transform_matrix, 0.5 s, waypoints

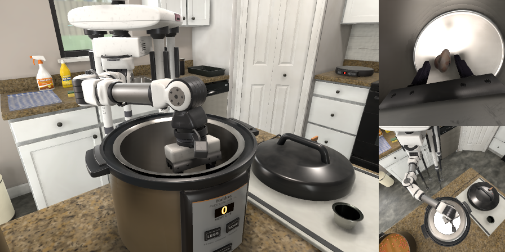R 801 403 96, 12 12 -99, 54 -84 -3, 60. Camera 1226 447 436, -91 -13 -38, -14 99 -1
matrix: 0.831 0.542 0.124 0.801 0.530 -0.840 0.116 0.403 0.167 -0.031 -0.985 0.096; gripper: 0.060

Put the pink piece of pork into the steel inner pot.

matrix: 0.809 0.513 0.288 0.770 0.469 -0.858 0.209 0.344 0.354 -0.034 -0.934 0.244
